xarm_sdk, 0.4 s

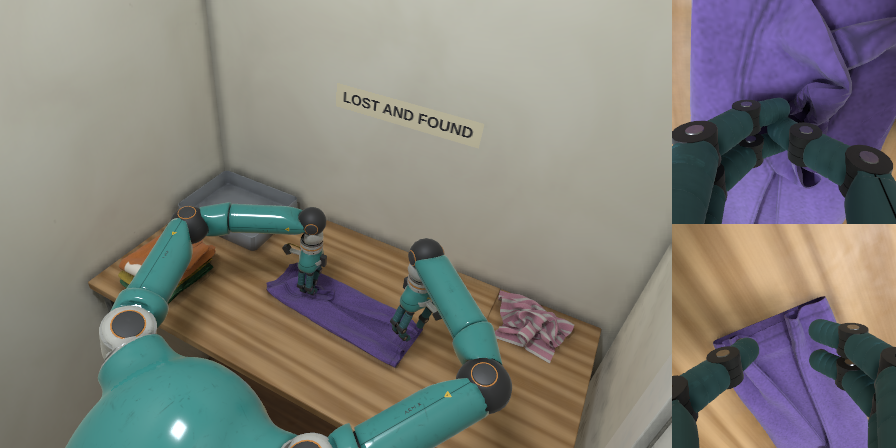R 562 -177 917, 0 0 -100, -94 34 0, 34, tips 0 -26 146, 12 25 147, -12 25 147. L 581 141 837, -1 -1 -100, 98 17 -1, 0, tips 0 -2 140, 12 -5 145, -12 -2 143. Base. Camera -226 -474 1885, 65 43 -63, 58 -81 4
right.set_servo_cartesian([562.3, -177.4, 917.4, -179.9, -0.2, -109.6])
right.set_gripper_position(227)
right.move_thumb(0.0, -25.9, 145.6)
right.move_index(11.5, 24.6, 147.0)
right.move_middle(-11.5, 25.2, 146.8)
left.set_servo_cartesian([581.2, 141.2, 837.0, -179.5, 0.2, 100.0])
left.set_gripper_position(0)
left.move_thumb(0.0, -1.9, 139.8)
left.move_index(11.5, -4.5, 144.8)
left.move_middle(-11.5, -1.9, 143.5)
base.move(0.0, 0.0, 0.0)

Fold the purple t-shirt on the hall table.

right.set_servo_cartesian([562.4, -177.5, 917.3, -179.9, -0.2, -109.6])
right.set_gripper_position(228)
right.move_thumb(0.0, -25.2, 145.5)
right.move_index(11.5, 23.9, 146.9)
right.move_middle(-11.5, 25.3, 146.7)
left.set_servo_cartesian([599.8, 140.5, 844.3, -177.1, -0.3, 98.1])
left.move_thumb(0.0, -19.3, 128.3)
left.move_index(11.5, 14.5, 134.7)
left.move_middle(-11.5, 15.1, 134.4)
